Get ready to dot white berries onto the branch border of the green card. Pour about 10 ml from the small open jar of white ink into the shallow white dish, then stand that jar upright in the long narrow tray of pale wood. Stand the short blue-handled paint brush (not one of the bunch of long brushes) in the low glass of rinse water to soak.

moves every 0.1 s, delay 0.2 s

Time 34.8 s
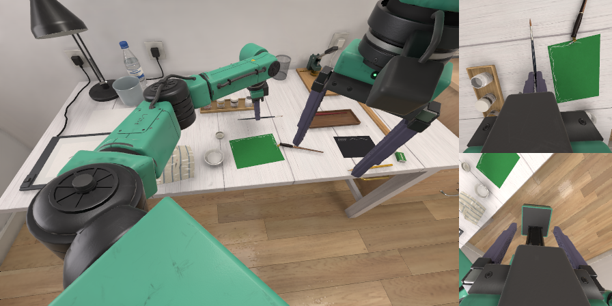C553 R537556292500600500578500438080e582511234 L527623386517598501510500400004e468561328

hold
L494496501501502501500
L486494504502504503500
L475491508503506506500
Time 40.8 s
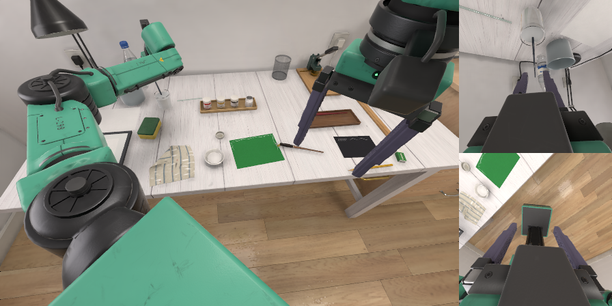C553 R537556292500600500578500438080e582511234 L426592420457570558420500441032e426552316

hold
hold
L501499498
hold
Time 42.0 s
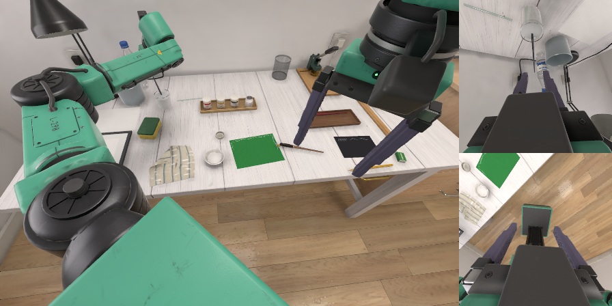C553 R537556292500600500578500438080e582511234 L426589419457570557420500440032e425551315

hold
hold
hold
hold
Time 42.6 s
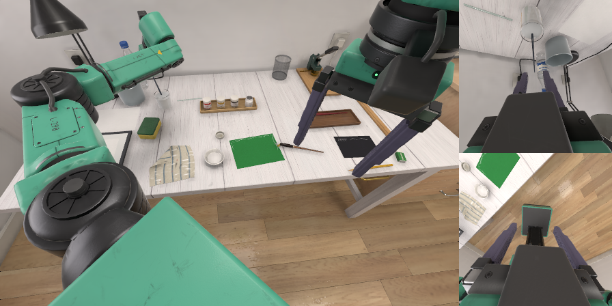C553 R537556292500600500578500438080e582511234 L427589419457570557420500440032e425551315

done
